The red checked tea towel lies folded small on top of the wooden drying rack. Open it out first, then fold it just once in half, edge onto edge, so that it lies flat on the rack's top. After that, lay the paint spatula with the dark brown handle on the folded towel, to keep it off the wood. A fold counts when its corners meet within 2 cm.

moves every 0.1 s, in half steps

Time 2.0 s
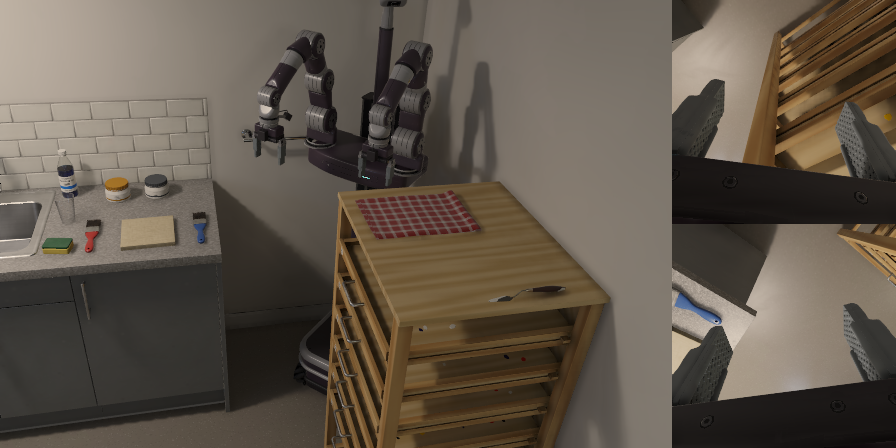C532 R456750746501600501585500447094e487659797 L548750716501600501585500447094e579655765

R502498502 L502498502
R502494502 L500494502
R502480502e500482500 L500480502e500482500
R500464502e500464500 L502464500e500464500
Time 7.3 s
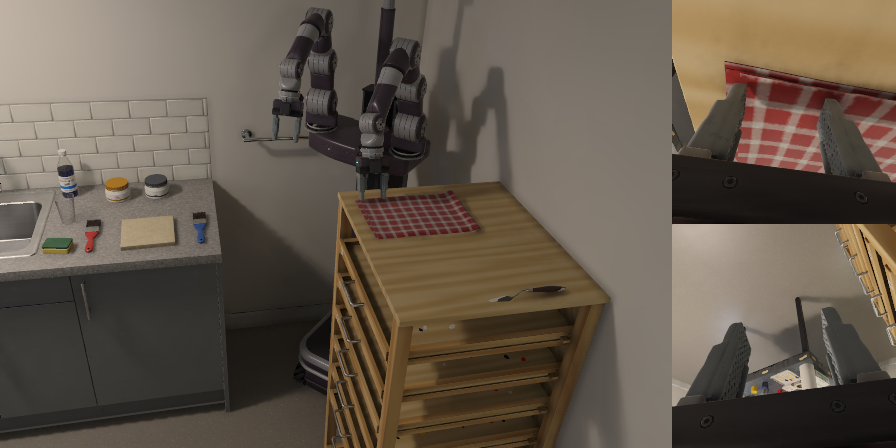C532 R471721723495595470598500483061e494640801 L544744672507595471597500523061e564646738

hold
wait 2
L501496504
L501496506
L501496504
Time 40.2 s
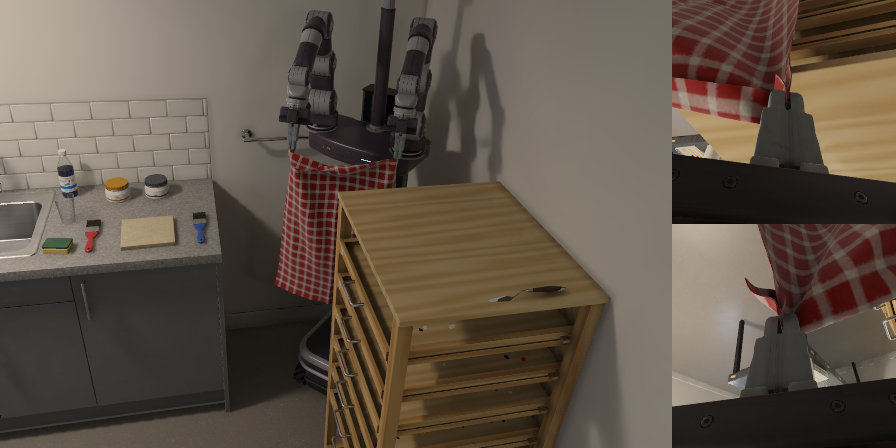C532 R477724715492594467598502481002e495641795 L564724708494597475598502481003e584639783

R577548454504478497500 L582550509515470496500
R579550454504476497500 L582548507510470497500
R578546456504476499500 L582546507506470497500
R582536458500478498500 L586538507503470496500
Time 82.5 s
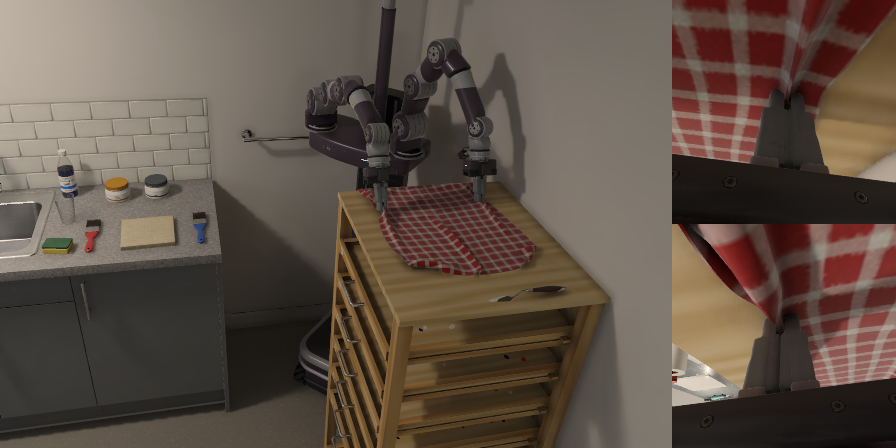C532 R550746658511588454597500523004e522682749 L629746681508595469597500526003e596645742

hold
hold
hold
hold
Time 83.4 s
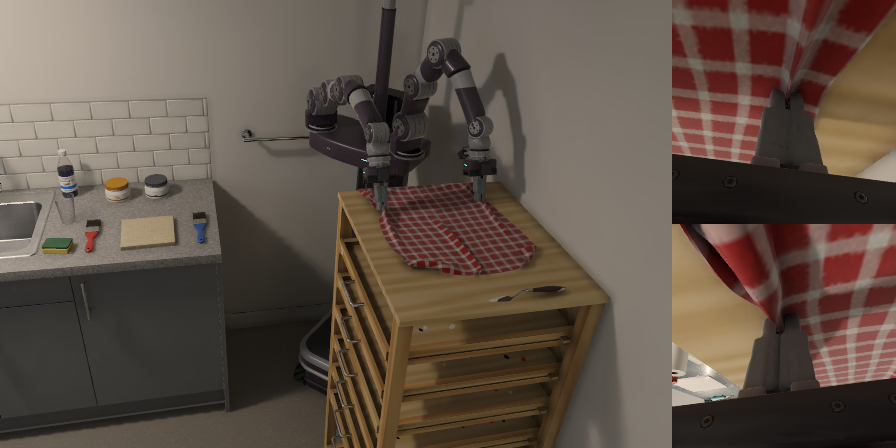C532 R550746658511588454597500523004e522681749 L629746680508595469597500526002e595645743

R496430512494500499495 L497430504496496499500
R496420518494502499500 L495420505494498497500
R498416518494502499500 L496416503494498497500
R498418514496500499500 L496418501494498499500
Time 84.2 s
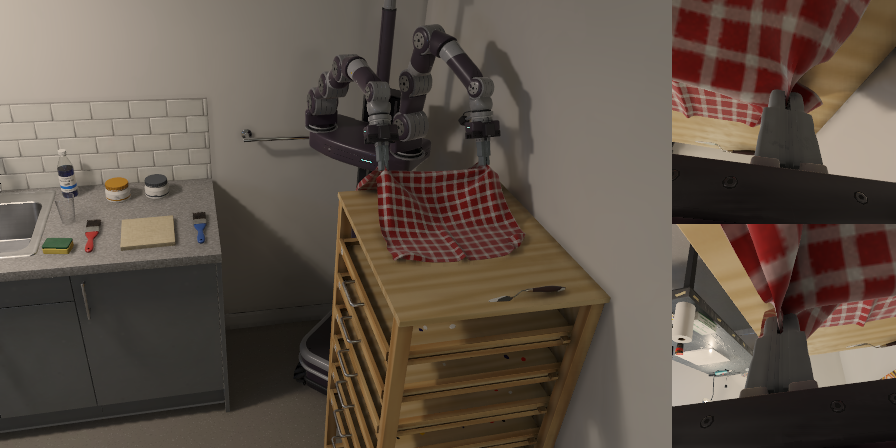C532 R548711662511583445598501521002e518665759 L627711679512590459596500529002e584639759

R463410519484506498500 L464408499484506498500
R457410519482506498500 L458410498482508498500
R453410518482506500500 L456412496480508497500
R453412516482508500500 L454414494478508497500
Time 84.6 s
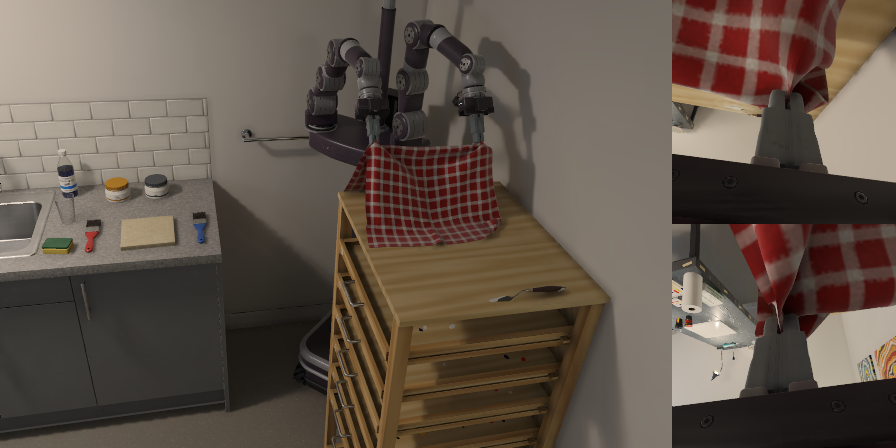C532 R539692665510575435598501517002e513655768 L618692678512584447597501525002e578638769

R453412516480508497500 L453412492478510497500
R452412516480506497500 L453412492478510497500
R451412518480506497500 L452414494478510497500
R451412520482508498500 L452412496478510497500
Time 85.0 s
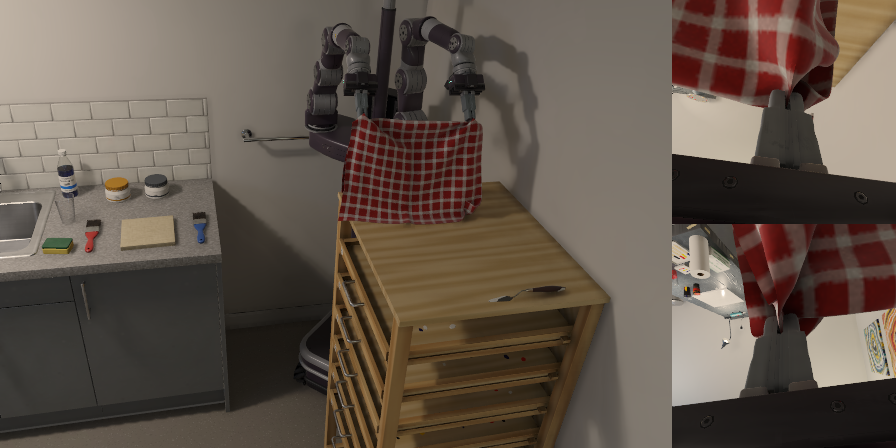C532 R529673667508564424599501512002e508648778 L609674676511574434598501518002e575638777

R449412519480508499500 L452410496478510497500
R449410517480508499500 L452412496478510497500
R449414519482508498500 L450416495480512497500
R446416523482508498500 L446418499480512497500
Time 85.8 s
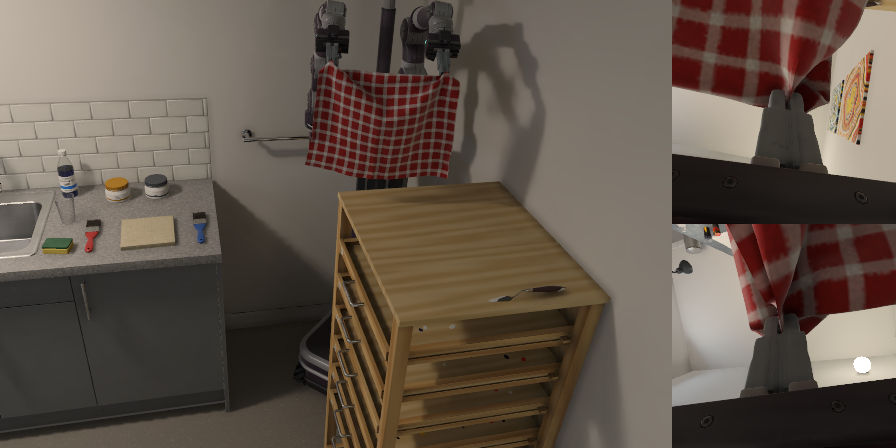C532 R506643677499546411600500499002e501640795 L586644676501555416600500501002e577640787

R422492568502518500500 L414488537496522501500
R422496568504518501500 L414494537498524502500
R423496564504518501500 L414498537500526502500
R423498564504518501500 L415500535500526502500
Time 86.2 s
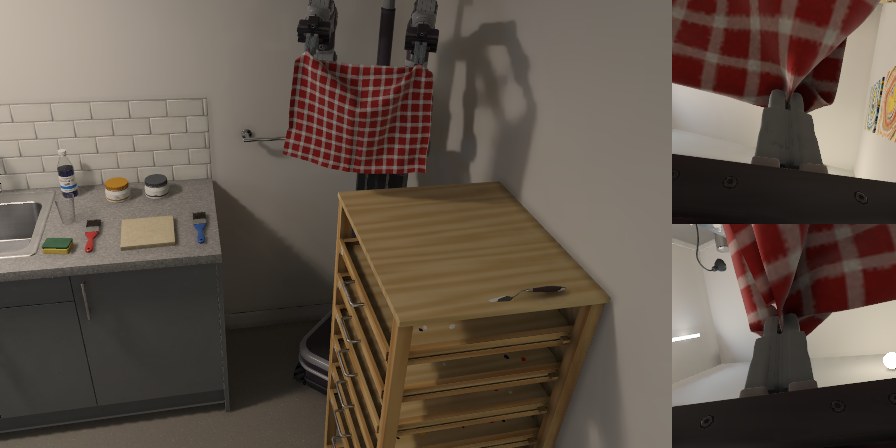C532 R489640691489546412599500487002e499638808 L568641683487552415599500485002e583642793

R421498564504518501500 L412500537499528504500
R421498566504520501500 L412498539501530506500
R421498566504520501500 L412496539503532506500
R423498566504518499500 L410498539501532504500
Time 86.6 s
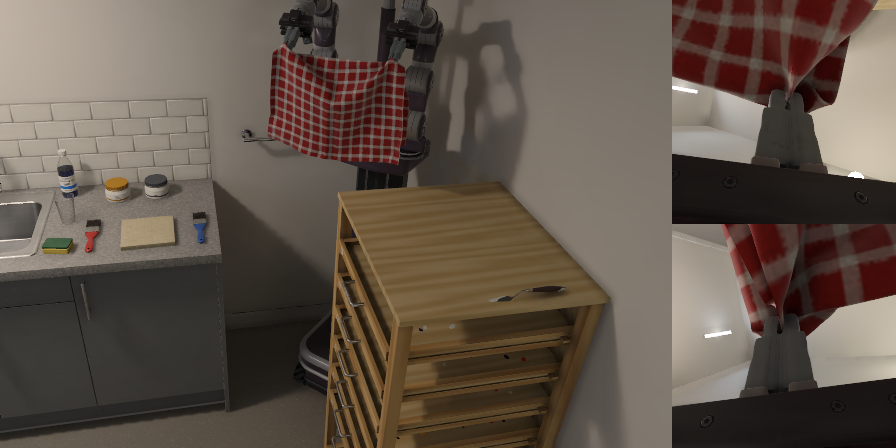C532 R470640707476547415596500473002e500637818 L548640692467551421593503463002e591643793

R423498566504518499500 L412498539501530504500
R421500566504520501500 L412500539500526502500
R421500566504520501500 L414502537498520500500
R423508562506518499500 L421506536496514497500
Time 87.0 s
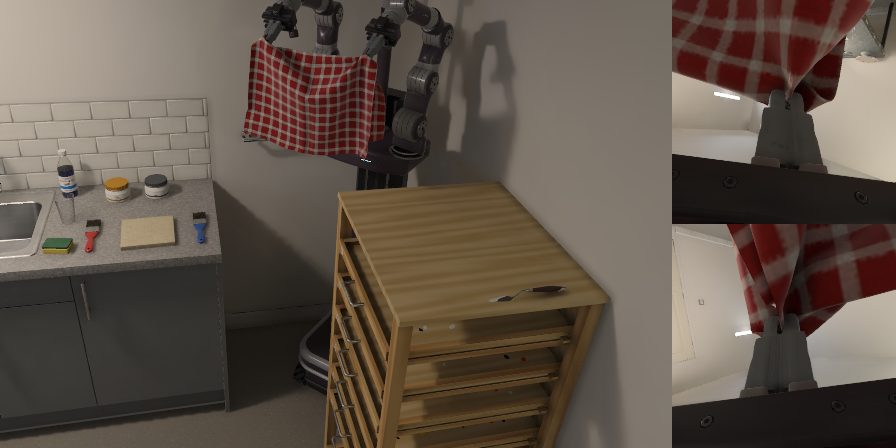C532 R453639721466549419592500461002e503638823 L529640700453550427585503448002e598642786

R434528554510516497500 L433526533501512496500
R450552542515514496500 L448550529507512493500
R473570525517510492500 L471570522512510487500
R490580511519506490500 L492582515516506486500
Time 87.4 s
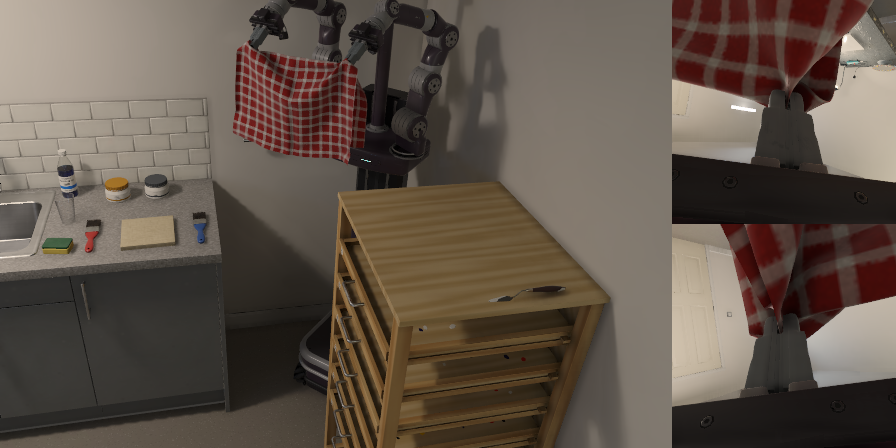C532 R443647730461555426589501454002e505638824 L519647705451554431582501442002e600641780

R499584504519502490500 L503586510518504484500
R502580502517502490500 L505582511520504485500
R502572502515502490500 L503572508516504488500
R499558504513502494500 L503560508511502491500
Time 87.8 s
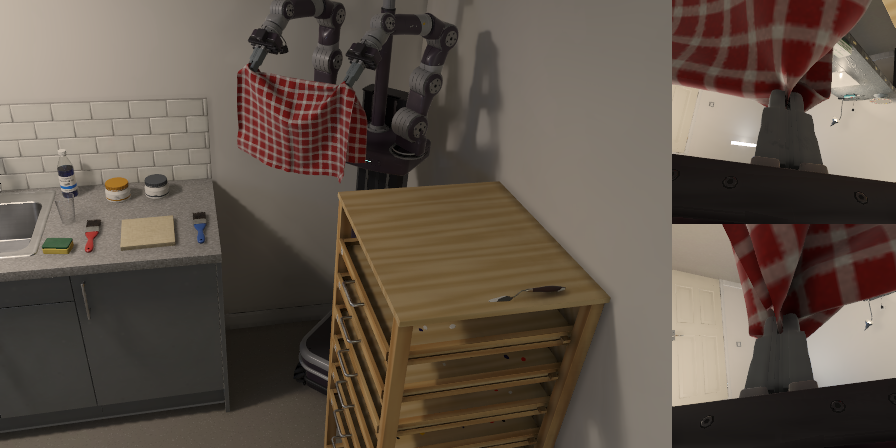C532 R443666731464568436588500452002e504638823 L519667708455568442580500439002e599641781

R500532502508500497500 L503532506507502495500
L501510504
R502500502 L500500500502500498500
L500498500
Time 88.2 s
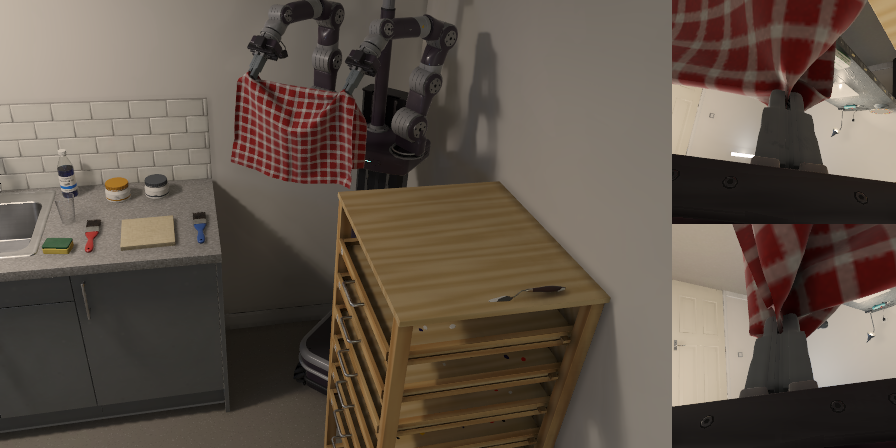C532 R443671731465571439588501452002e503638822 L519671709457571444579500439002e599641781

hold
hold
hold
R500498498 L502500500
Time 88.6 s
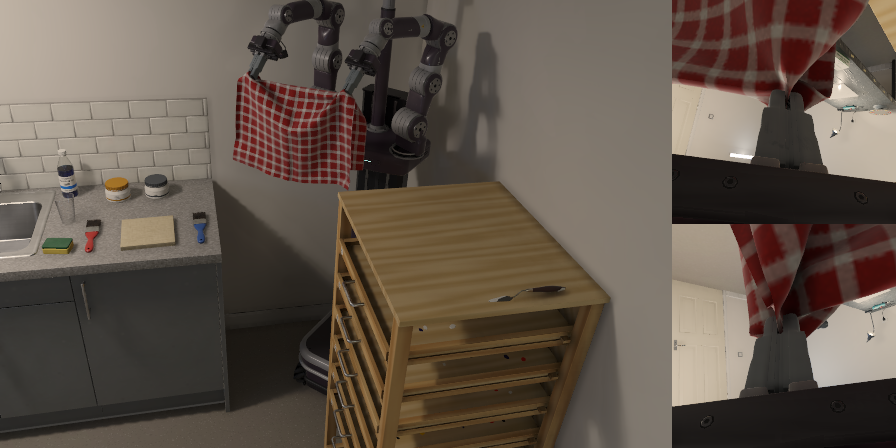C532 R443671731465571439588501452002e503638822 L519671709457571444579500439002e599641780

hold
R500500498 L502500498
hold
hold
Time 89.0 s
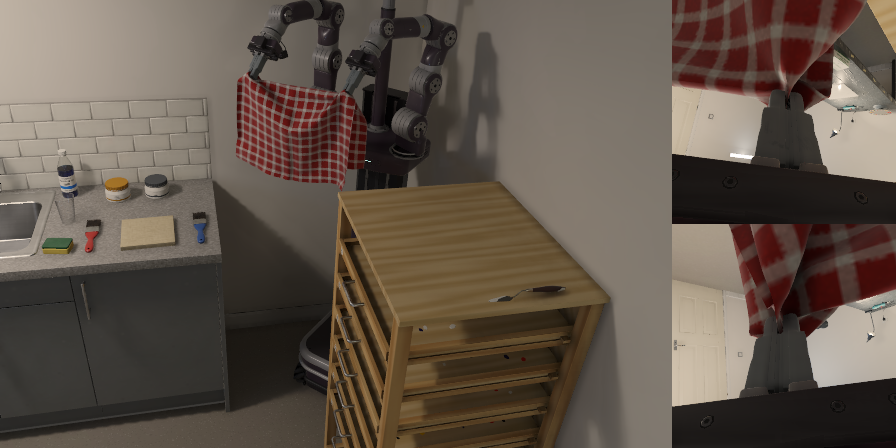C532 R443671731465571439588501452002e503638822 L519671709457571444579500439002e599641781

hold
hold
hold
hold
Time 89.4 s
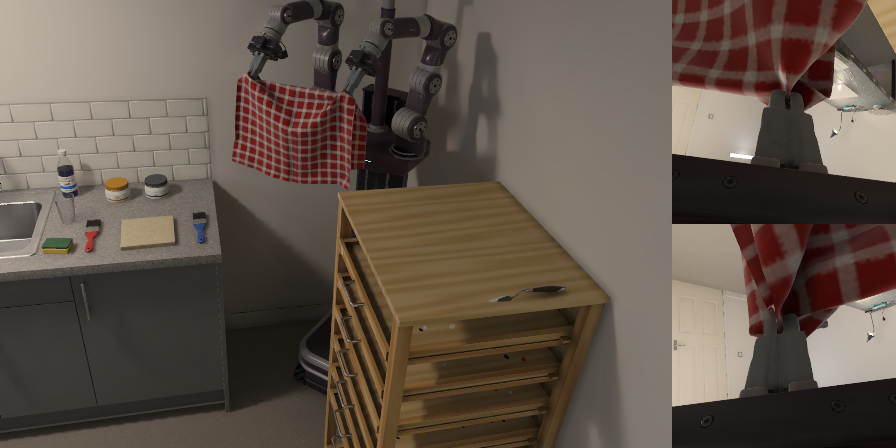C532 R443671731465571439588501452002e503638822 L519671709457571444579500439002e599641781

hold
hold
hold
hold
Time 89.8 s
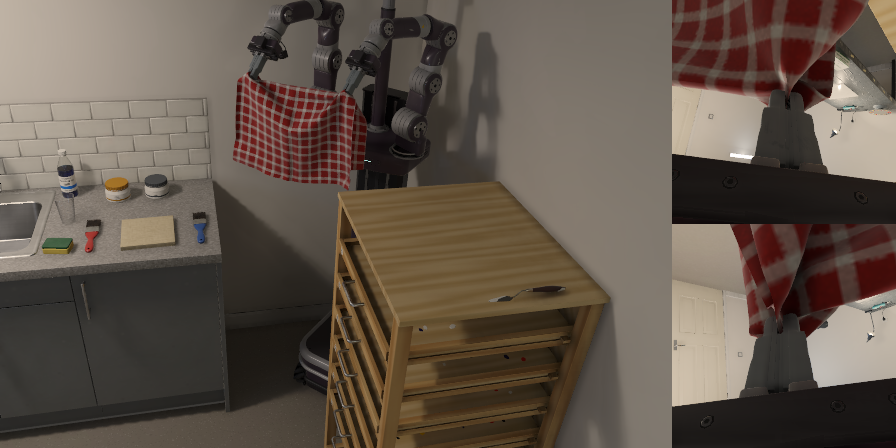C532 R443671731465571439588501452002e503638822 L519671708457571444579500439002e599641781

hold
hold
hold
hold
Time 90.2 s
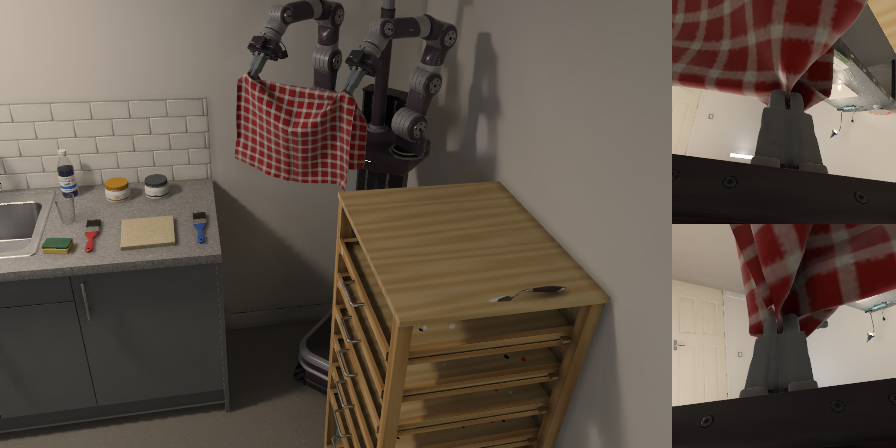C532 R443671731465571439588501452002e503638822 L519671709457571444579500439002e599641781

hold
hold
hold
hold
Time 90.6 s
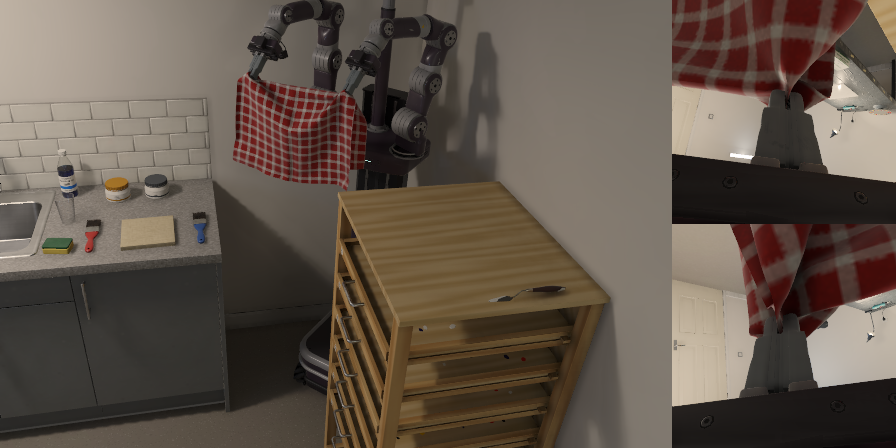C532 R443671731465571439588501452002e503638822 L519671709457571444579500439002e599641781

hold
hold
hold
hold
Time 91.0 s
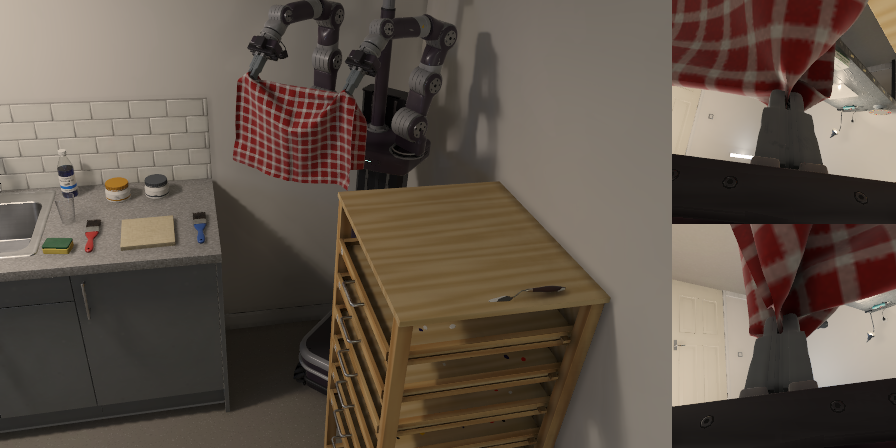C532 R443671731465571439588501452002e503638822 L519671709457571444579500439002e599641781

hold
hold
hold
hold
hold
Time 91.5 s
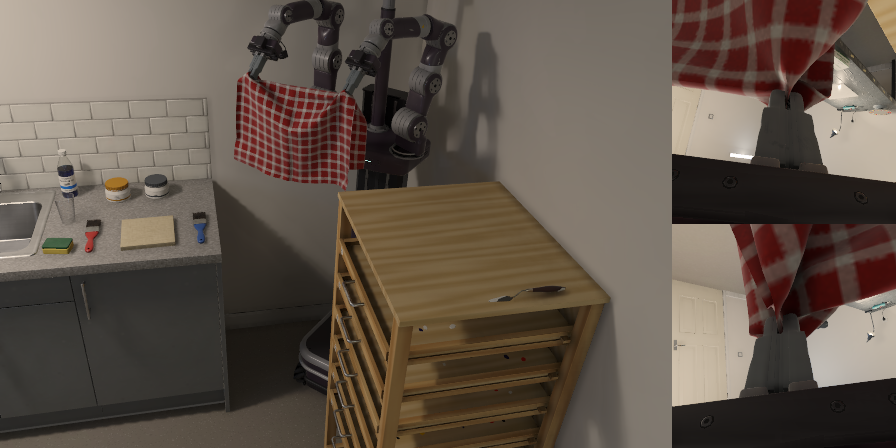C532 R443671731465571439588501452002e503638822 L519671709457571444579500439002e599641781

hold
hold
hold
hold
hold
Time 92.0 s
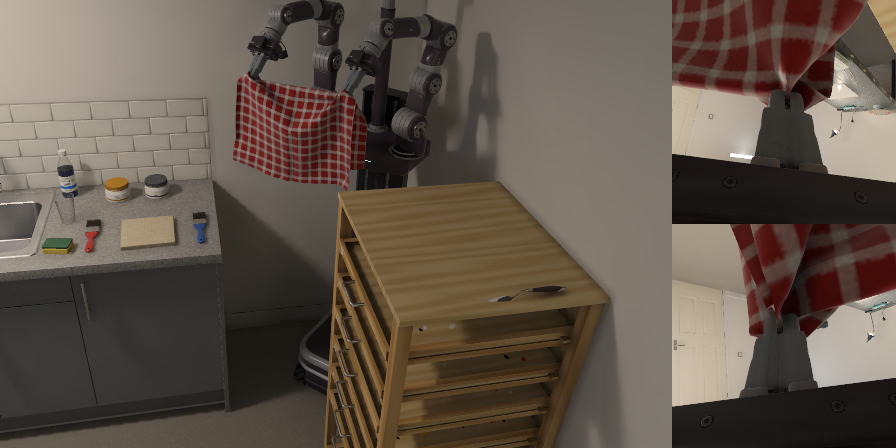C532 R443671731465571439588501452002e503638822 L519671709457571444579500439002e599641781

R502502500 L502502502
R511524495506498497500 L514524504504496497500
R520548488513494494500 L526548503511492493500
R528572484517490490500 L536570505517490490500
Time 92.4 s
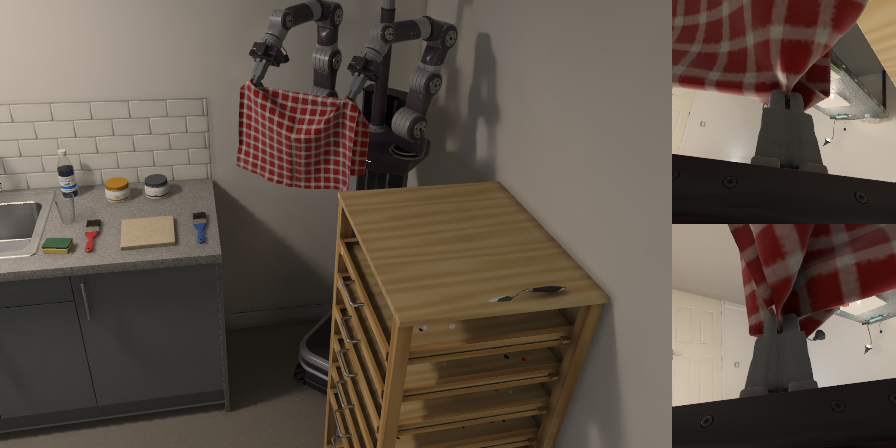C532 R446678729469576442589502455002e502638820 L523679709461575447582501442002e599641782

R537586481522486489500 L541584508520488487500
R539590479524486487500 L545588508520486485500
R541590479524486487500 L549588509522484485500
R545586478522484489500 L554586507524482487500
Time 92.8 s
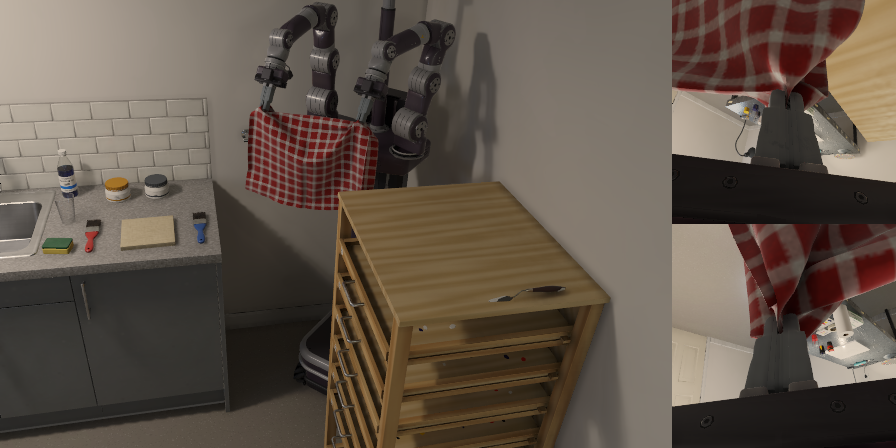C532 R454698725482587454593501464002e497638813 L533698711475586456587501452002e598641783

R552584475521482491500 L559582508524480487500
R558576471519482492500 L565574509524478489500
R565568468517482494500 L570566505521478491500
R571560467515480496500 L574560504521476491500
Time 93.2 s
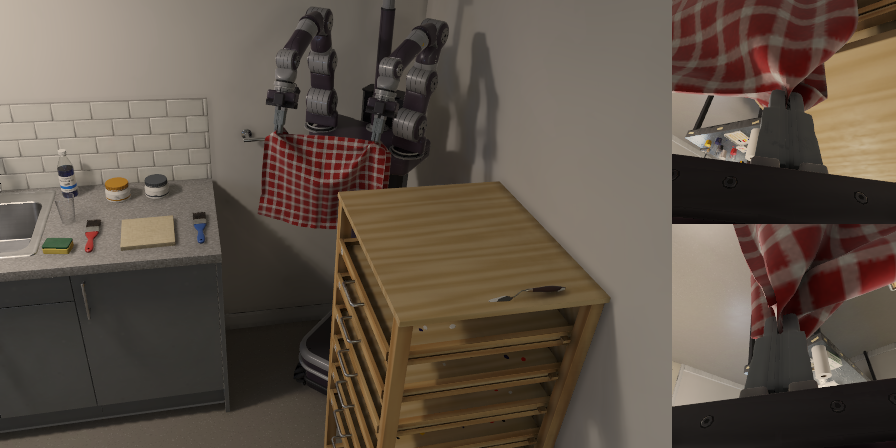C532 R465712720490593465597501475002e494640802 L545712712485593467593502464002e593641785

R573554463513480496500 L576556504521474491500
R574552461511478495500 L578554504521472493500
R576552462511478495500 L578552504521472493500
R579548464510480497500 L580548507519472492500
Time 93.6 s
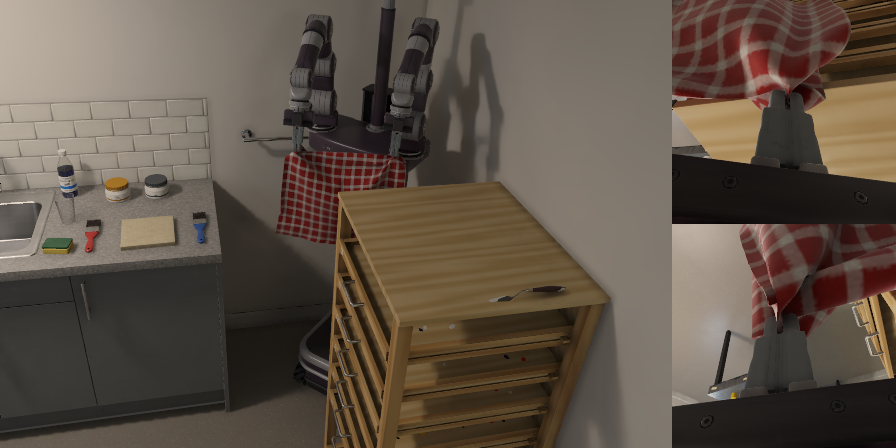C532 R483726711497597474600501492002e494643790 L564726714495598483599503486002e585640784

R581542468508480497500 L584542509517470494500
R588534475506478499500 L589534516515468496500
R593524480504478499500 L592526522511468495500
R597516485502480498500 L594520525507468495500
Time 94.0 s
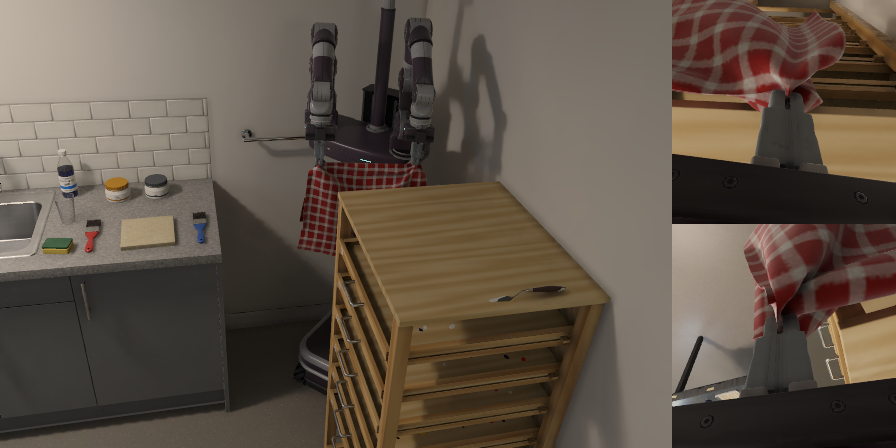C532 R502733705501598480600501508002e499647781 L582733717499600492600502510002e579639780

R598514489502480498500 L593514526504468497500
R594506492500484498500 L592506522503468496500
R587498495498488498500 L588498518499470494500
R583488501496490497500 L583490513495472493500
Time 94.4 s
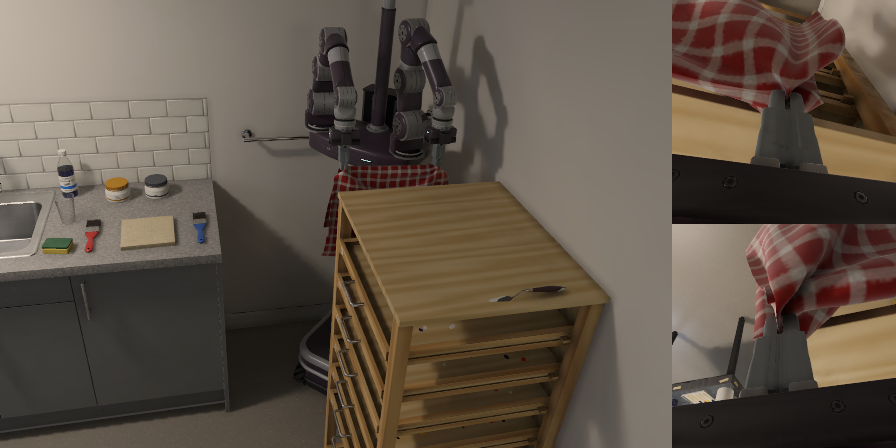C532 R522735704503598480598501518002e507650777 L601735721501600493595502532002e574639777

R580482505494492497500 L581484511493472493500
R578478502492494497500 L580478505489474490500
R576476492491496495500 L577476494485476488500
R560476461483498494500 L562476462480482485500
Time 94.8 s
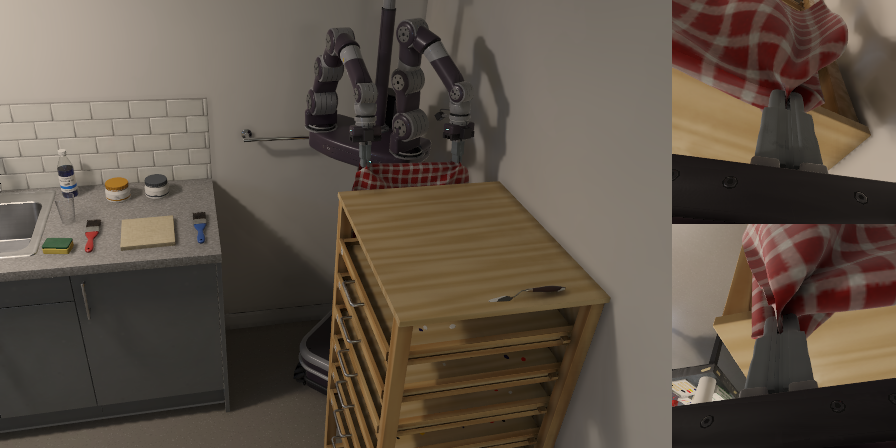C532 R537731703505597476598500521002e513650778 L616731722506599486588501547002e573638774

R540476429475498493500 L544476427474488482500
R526478407471498492500 L528478407470492482500
R520480398469500492500 L522480398468496482500
R517486399467500494500 L520484398466500479500
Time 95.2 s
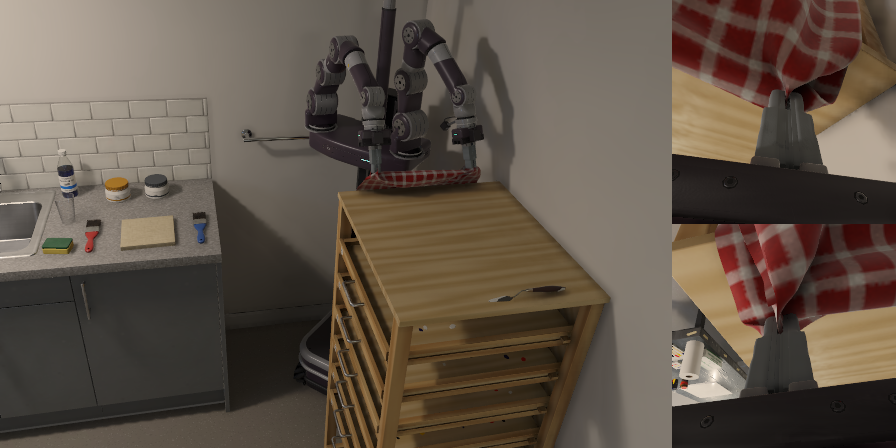C532 R546727683510589456598500522002e516655771 L625728701521592466585500553002e577638769

R517492401467500494500 L519490400466502481500
R519498404465500491500 L519498404466504481500
R519504404465500491500 L519506404466506481500
R517510405465500491500 L519510402466508481500
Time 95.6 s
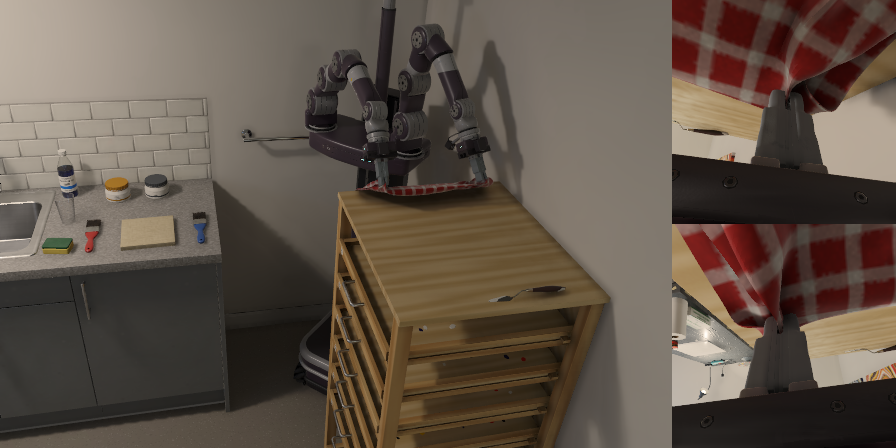C532 R550728664514578440597500522002e519664762 L629729683530580448586500551002e584639759

R516512407465500493500 L515512405466508481500
R514512413467500494500 L512512411468508484500
R512510421469498492500 L509508418472508486500
R511506429473498492500 L510506427474506486500
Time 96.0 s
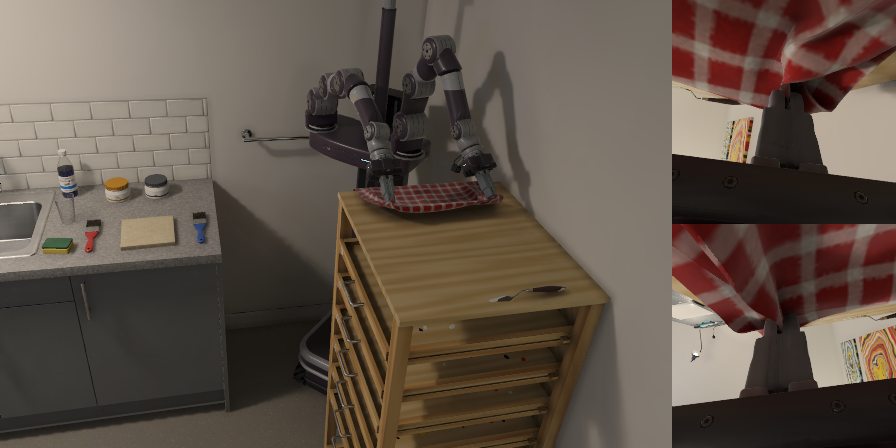C532 R554732645518563424597500523002e521676752 L633732664536564432588501547002e591643744

R509504433474498495500 L511504431476506487500
R509502435474498495500 L511502433475504489500
R511500435474496495500 L511502435477504489500
R508500439478496495500 L510502441479504489500
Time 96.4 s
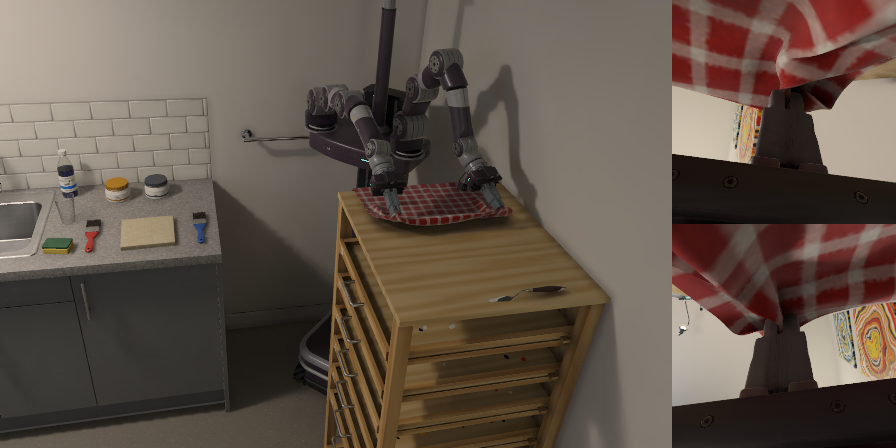C532 R558734629522547415597500525002e523693744 L637735647539547421590500544002e596650732

R507498450480498495500 L507502450483504492500
R501496476 L502498472489504494500
hold
hold
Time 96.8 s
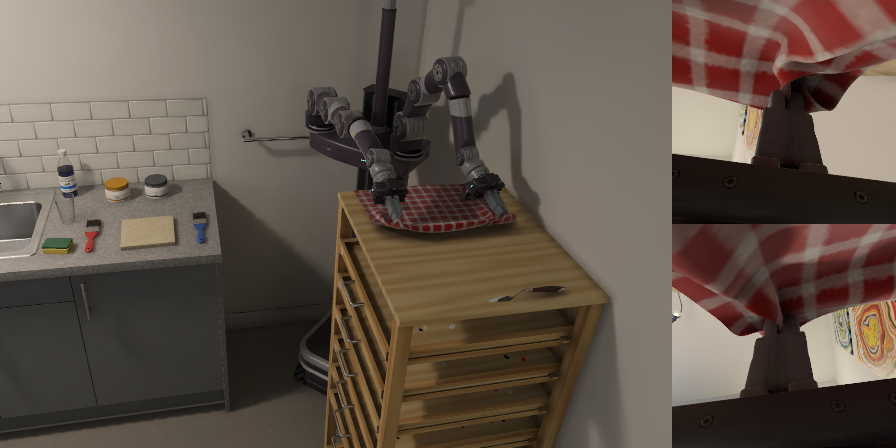C532 R559735623524541412597500526002e523708741 L638735642539541417591500542002e598654726

hold
R497498508498498500500
hold
L498498500
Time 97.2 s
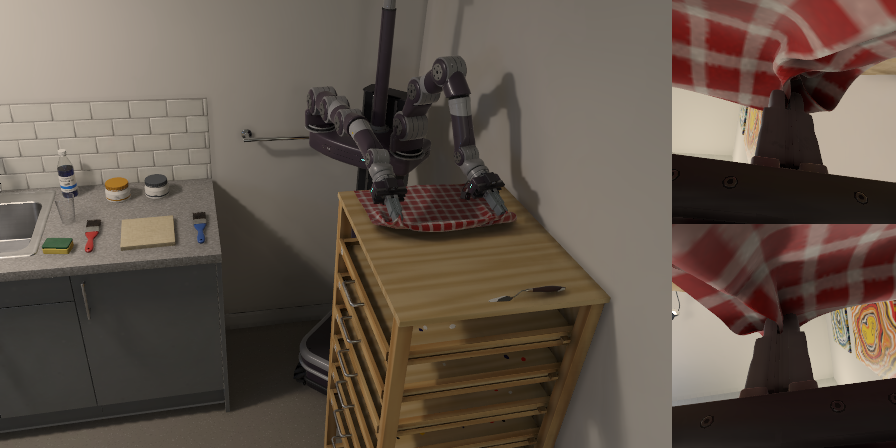C532 R559735623524540412596500527002e523708741 L638735642538541417591500542002e598654726

R497496504
hold
hold
hold
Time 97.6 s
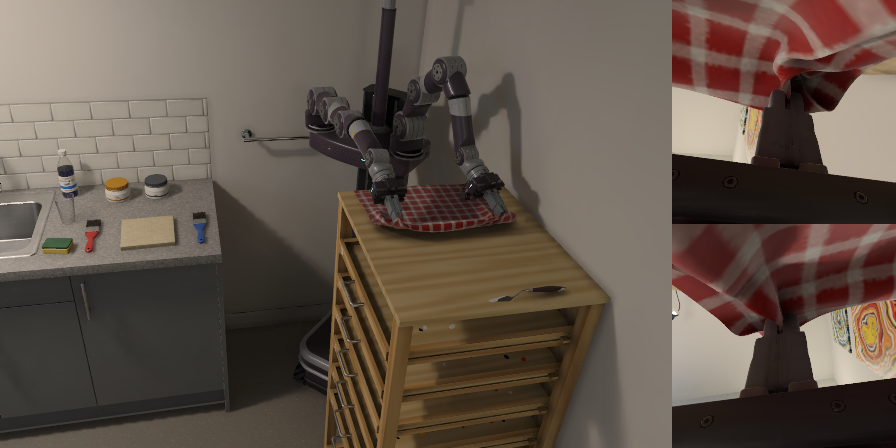C532 R559734623524540412596500527002e523709740 L638735642538541417591500542002e598654726

hold
R499498506500500500540 L500498502500498500540
R499498506500500500540 L500496502500498500540
R499498508500500500527 L497496504500500500536
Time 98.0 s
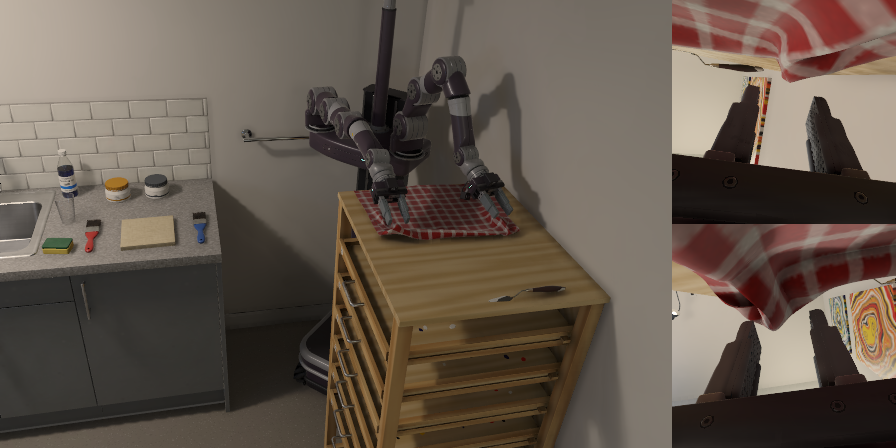C532 R559735623524541412596500527045e523710740 L638735641539541418590500543047e598654726

hold
hold
hold
hold
R497498506
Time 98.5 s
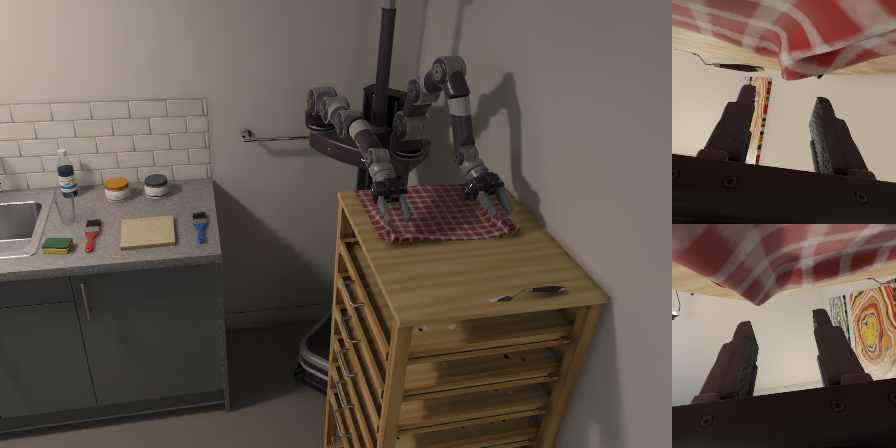C532 R559735623524541412596500527047e523708741 L638735642539541417591500542047e598654726

hold
hold
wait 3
L499496506
L499496508
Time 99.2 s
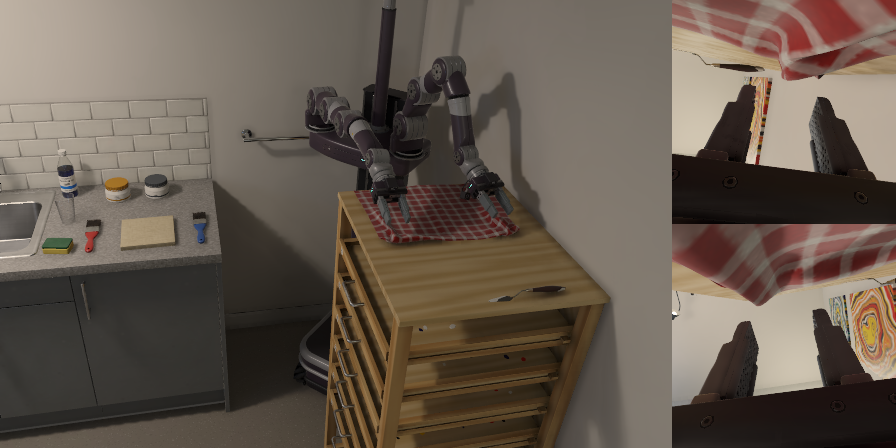C532 R559735623524541412596500527047e523709740 L638735642539541417591500542047e598654726

hold
hold
hold
R496478514504500501500 L499480510504500503500
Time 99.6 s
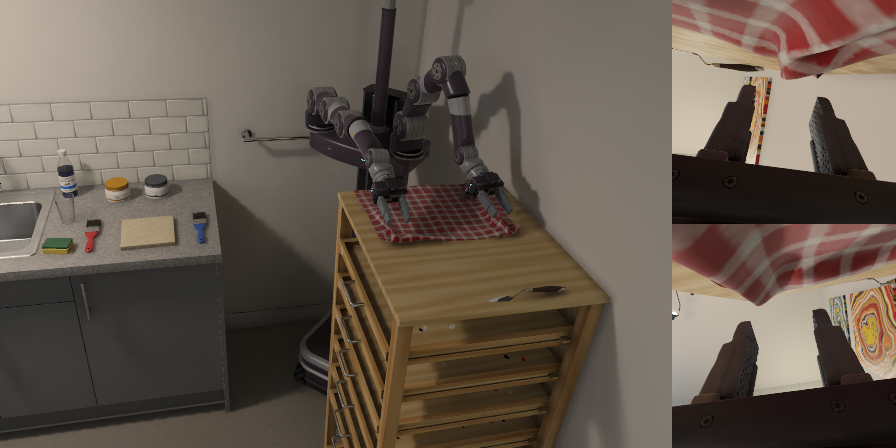C532 R559735623524541412596500527047e523709740 L637735642539542418591500542047e598654726

R495458524510500501500 L497458520511500506500
R491438539516500504500 L496440532519498511500
R489434553521500507500 L494432544522496513500
R483442566525500507500 L492444563526496514500
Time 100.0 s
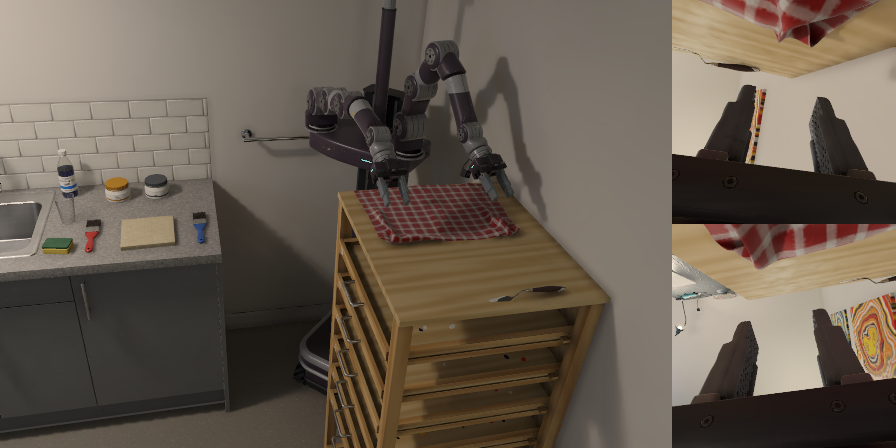C532 R558724629523550417596500527047e522693744 L637724648537553424590501544047e593646738

R476464575526500505500 L492464574528494514500
R474480575524500505500 L494478572526492514500
R477492566521500507500 L493490566522494513500
R480494562522502505500 L494494564521494511500
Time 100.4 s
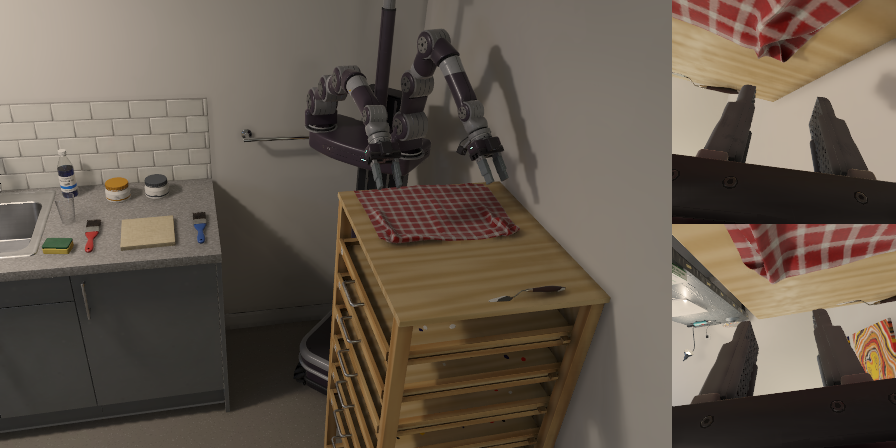C532 R552718645520565427596500526047e519674752 L635719664534571438587501548047e588641751

R476496572524502505500 L494496574522494513500
R471496585527500508500 L492496590526492516500
R465498594529500508500 L489498599528492516500
R465504598527502508503 L488504603528492516503
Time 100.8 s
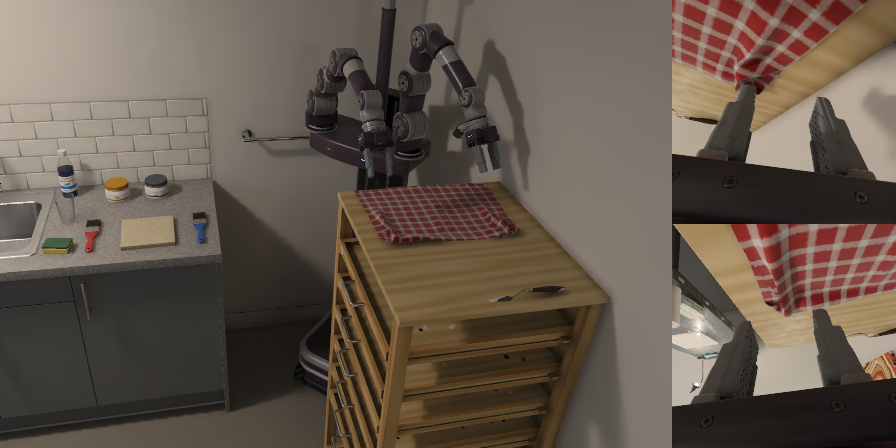C532 R546718663516579440597500526047e516662762 L633718683528584454585501553047e583638760

R465512596527502508500 L489510601528492516500
R465518594527502506500 L491518598528492518503
R464522590527502506500 L491524596526492518500
R466526588527500508503 L489526595524494515500
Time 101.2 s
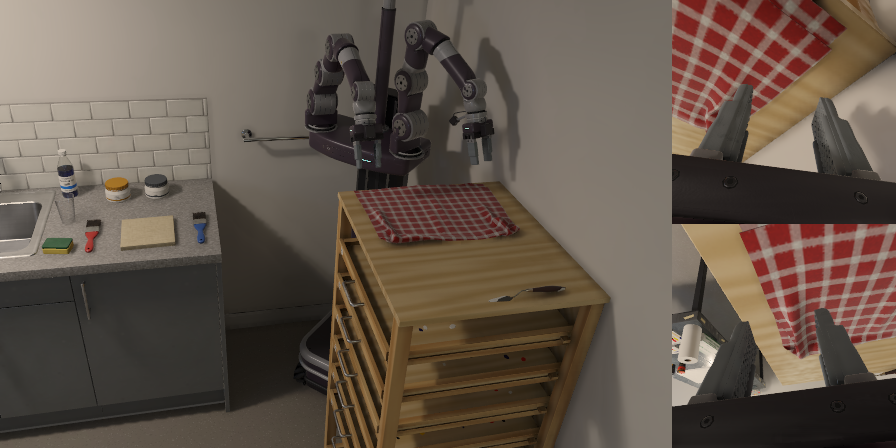C532 R538722682512589455597500524053e512653771 L631722703519594471581502558051e579638767

R466528590527500508500 L487526595524494515500
R466526588526502505500 L487526595524494515503
R470520575522502505500 L489522581520496513500
R476516557518502504500 L492516561517496510500
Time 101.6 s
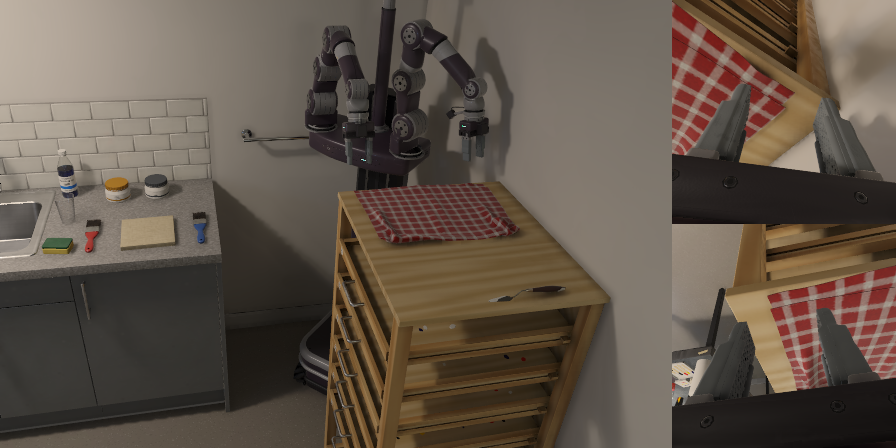C532 R532727699508595470597500523053e510649779 L628727721510598485579502561054e576638769

R486510532 L495510536
R495504509
hold
hold
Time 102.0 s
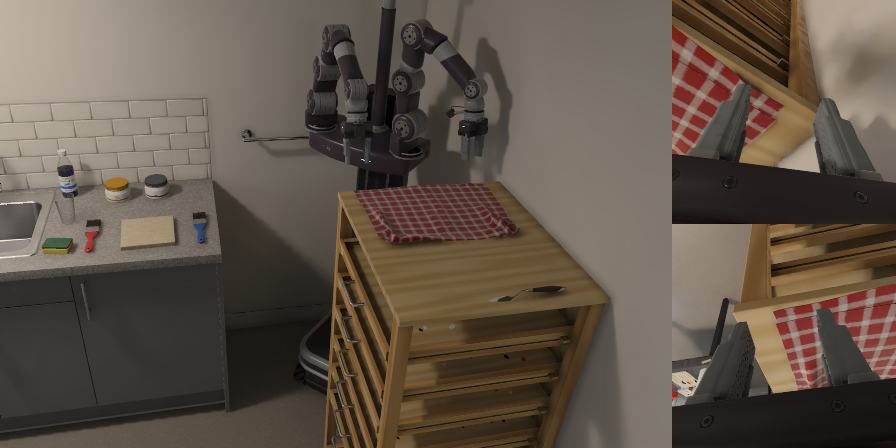C532 R531728702507596473597500523053e509648780 L628728724508599488579501562054e576638769

hold
hold
R495498505
R495498505
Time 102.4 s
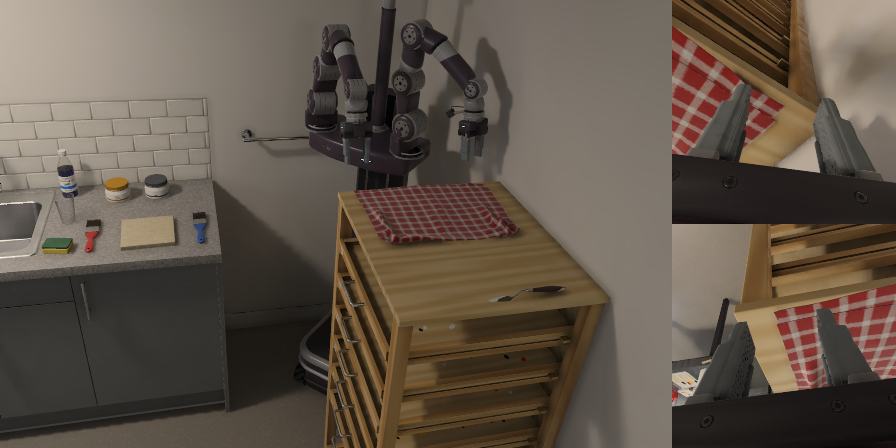C532 R530728702507596473597500523053e509648780 L628728724508599488579501562054e576638769

hold
hold
R507506481500500500488 L507506479500508500487
R514514457498500500466 L515514451500516498465
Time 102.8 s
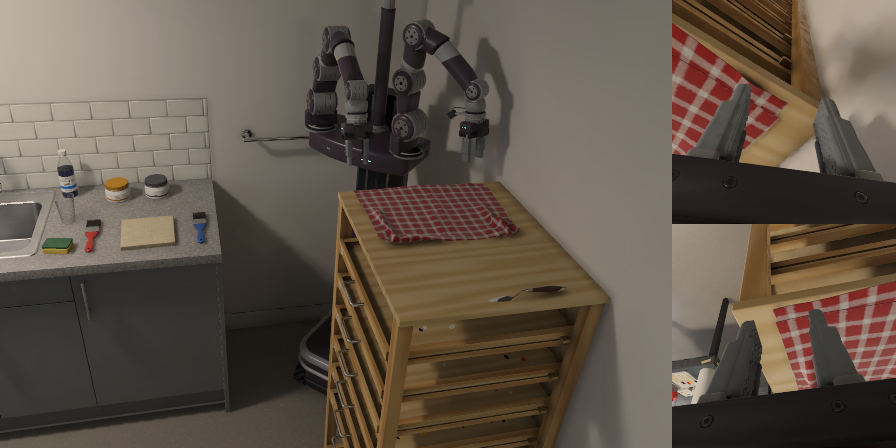C532 R531728701507596473597500523041e510649778 L629729722508599488580501560054e578638768

R521524436494500499500 L522522428498520498500
R524528425492500499481 L525528415496524497476
R522530426492500499500 L525530415496526497500
R519530436 L520528426496522497500
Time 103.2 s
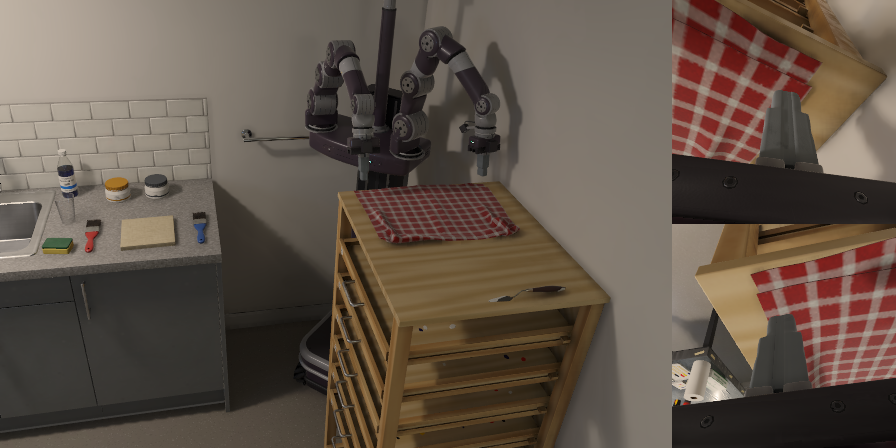C532 R537735683507595469597500523000e513657767 L635736703507599486590500544000e590640755

R512530453494500497500 L513528447496514497500
R508530469 L506528469496508499500
R505532480 L503530480
R504530486 L504528486
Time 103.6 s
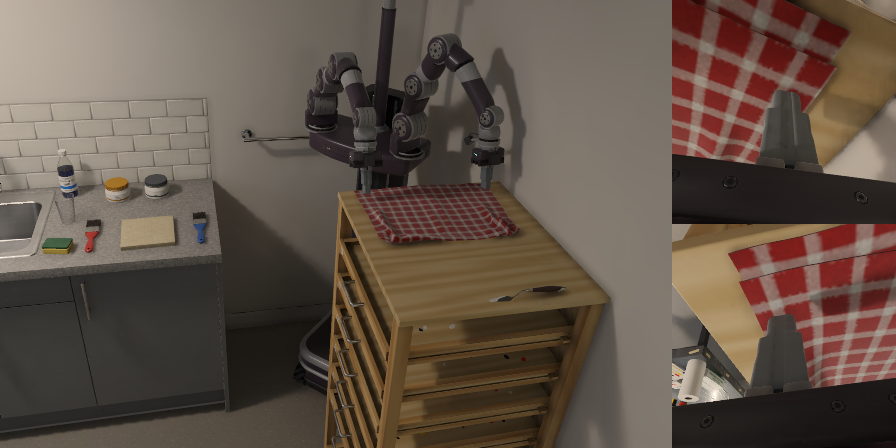C532 R539742677508594468597500523000e515665759 L637742696506599485592500539000e596643747

R501518492 L503516494
L500504500
hold
hold
